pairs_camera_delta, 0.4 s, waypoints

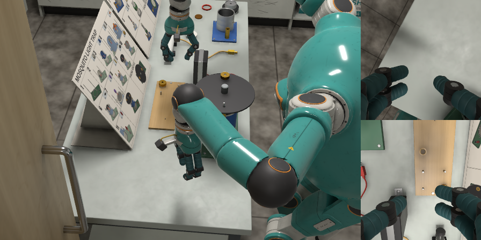R -4 -206 1602, -1 72 69, -100 -4 3, 33, tips 0 -26 145, 12 25 147, -12 24 147. L 16 122 1300, -1 72 69, -40 -63 66, 30, tips 0 24 145, 12 -23 146, -12 -23 146. Base. Camera 1140, 1 -72 -69

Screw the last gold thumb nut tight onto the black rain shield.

R: position x=-54 y=+28 z=+103 rotation rx=+0.8 ry=-18.5 rz=-17.5 grip=+1 thumb thumb_x=+0 thumb_y=+0 thumb_z=+0 index index_x=+0 index_y=+0 index_z=+0 middle middle_x=+0 middle_y=+1 middle_z=+0 | L: position x=+0 y=+0 z=+0 grip=+1 thumb thumb_x=+0 thumb_y=+0 thumb_z=+0 index index_x=+0 index_y=+0 index_z=+0 middle middle_x=+0 middle_y=+0 middle_z=+0 | base forward=+0 left=+0 turn_left=+0.0
